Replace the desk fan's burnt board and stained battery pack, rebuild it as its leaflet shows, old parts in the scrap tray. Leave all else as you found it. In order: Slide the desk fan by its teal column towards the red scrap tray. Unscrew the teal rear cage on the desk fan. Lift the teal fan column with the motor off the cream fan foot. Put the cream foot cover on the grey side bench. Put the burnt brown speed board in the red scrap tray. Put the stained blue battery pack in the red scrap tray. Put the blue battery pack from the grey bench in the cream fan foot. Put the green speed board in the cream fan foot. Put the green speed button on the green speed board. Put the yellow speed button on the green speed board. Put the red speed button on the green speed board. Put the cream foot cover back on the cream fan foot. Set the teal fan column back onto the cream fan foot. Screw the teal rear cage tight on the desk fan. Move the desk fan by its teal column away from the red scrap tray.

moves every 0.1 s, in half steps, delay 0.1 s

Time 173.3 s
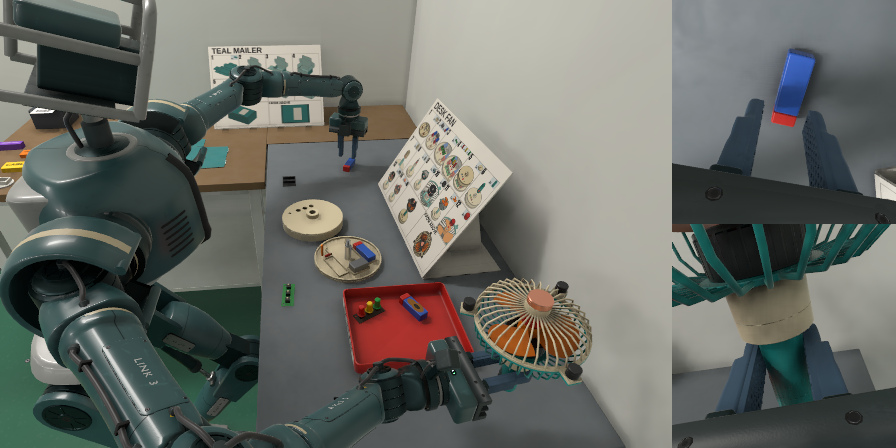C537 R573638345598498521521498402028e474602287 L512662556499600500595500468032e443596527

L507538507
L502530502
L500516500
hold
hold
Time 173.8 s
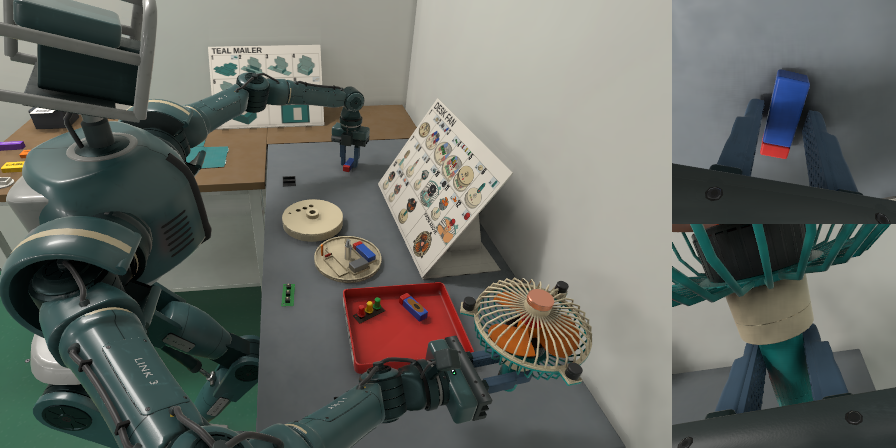C537 R573638345598498521521498402028e474602287 L513668557500600500594500467032e445599527

L500500502500500500468
hold
hold
hold
hold
hold
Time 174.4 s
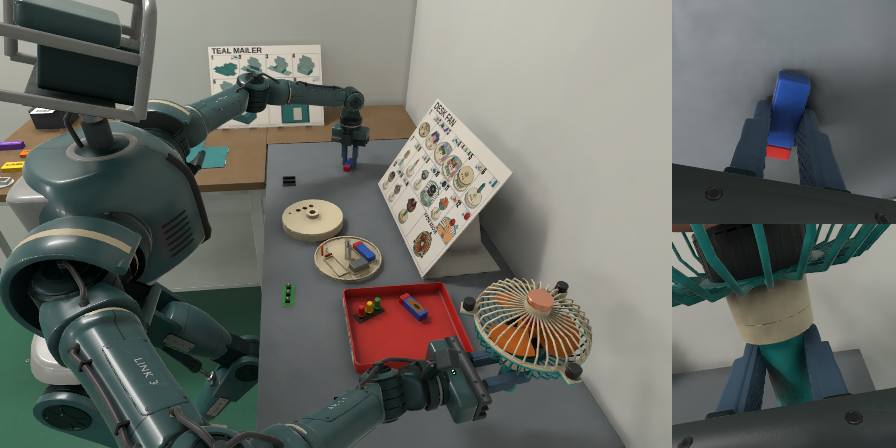C537 R573638345598498521521498402028e474602287 L513668557500600500594500467021e446599526

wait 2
L500478500
L498456498
L497436490500504500500
L497434479500510500500
L498438457500520500500e477470509
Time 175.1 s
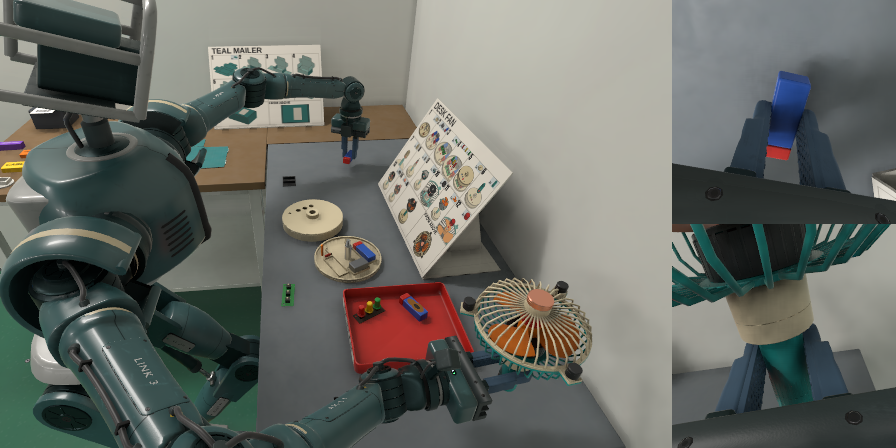C537 R573638345598498521521498402028e474602287 L512657555501600500593500464021e442595528

L495452435500528502500e473472508
L494472414500538502500
L491490404500546502500
L492496398498550500500
L492500398498550500500
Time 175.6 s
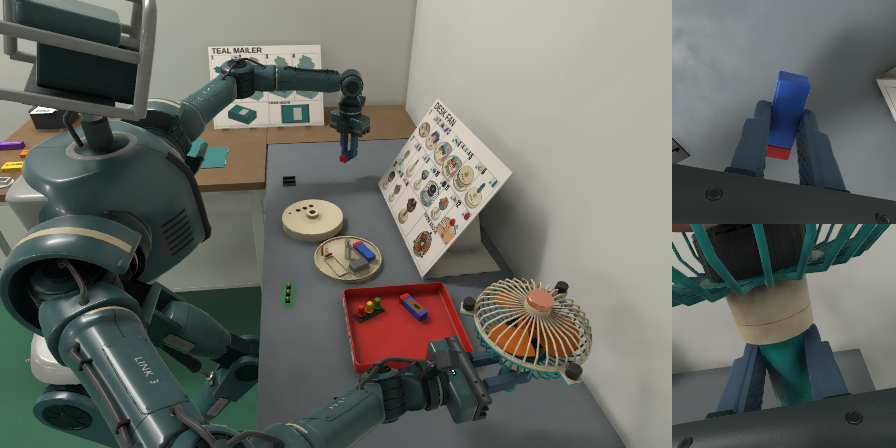C537 R573638345598498521521498402028e474602287 L511650533500600501574500433021e436591530

L494500396498554500500
L494500396498556500500e506492497
L492500398498556502500e513488494
L492500396498558502500e521490491
L492500396500558500500e528492488
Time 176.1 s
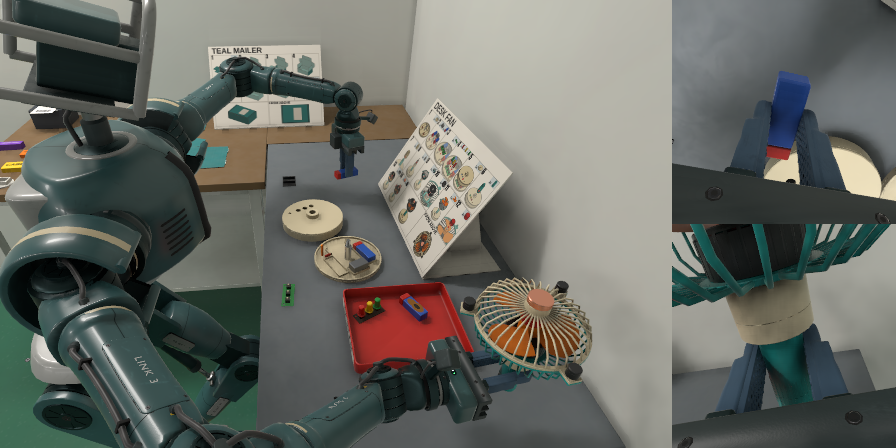C537 R573638345598498521521498402028e474602287 L509650505500600500532500405021e438590529

L492500398500558500500e530492486
L492500396498558500500e537490481
L492500396498558502500e542488478
L494498398498558500500e546486472
L492500398500556500500
